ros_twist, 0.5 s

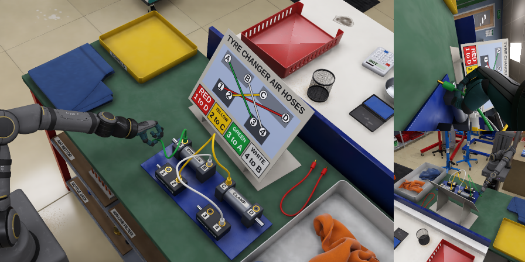R 611 38 64, 25 -52 -82, 97 14 21, 0, tips 14 31 91, 15 46 92, 5 38 53. Base. Camera 93 -708 1315, 41 45 -80, 77 -64 4

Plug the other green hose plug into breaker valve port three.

twist: {linear: {x: -0.043, y: 0.003, z: 0.035}, angular: {x: -0.32, y: 0.07, z: -0.40}}
gripper: {position: 0.000}
thumb: {thumb_x: 0.000, thumb_y: 0.000, thumb_z: 0.000}
index: {index_x: 0.000, index_y: 0.000, index_z: 0.000}
middle: {middle_x: 0.000, middle_y: 0.000, middle_z: 0.000}
cmd_vel: {linear: {x: 0.000, y: 0.000}, angular: {z: 0.000}}
